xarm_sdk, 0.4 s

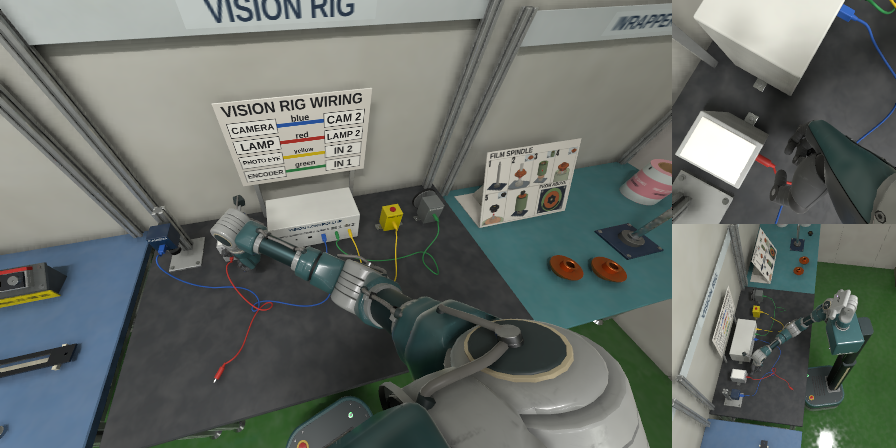R 621 51 67, 39 61 -69, -15 -69 -70, 14, tips 17 27 107, 17 67 108, 6 44 74, -10 40 66, -21 39 59. Base. Camera 123 -37 713, 57 -30 -77, -47 -88 0
arm.set_servo_cartesian([621.4, 51.4, 67.5, -134.3, -10.2, -22.4])
arm.set_gripper_position(121)
arm.move_thumb(17.3, 26.8, 106.8)
arm.move_index(17.2, 67.3, 107.9)
arm.move_middle(6.0, 43.6, 74.1)
arm.move_ring(-9.7, 40.5, 65.9)
arm.move_little(-21.5, 39.0, 59.4)
base.move(0.0, 0.0, 0.0)

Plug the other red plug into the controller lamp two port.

arm.set_servo_cartesian([565.7, 44.3, 100.6, -135.5, -14.5, -12.4])
arm.move_thumb(17.5, 27.3, 106.5)
arm.move_index(16.9, 67.2, 107.8)
arm.move_middle(6.3, 43.5, 74.4)
arm.move_ring(-9.7, 40.6, 65.1)
arm.move_little(-21.4, 39.0, 59.5)
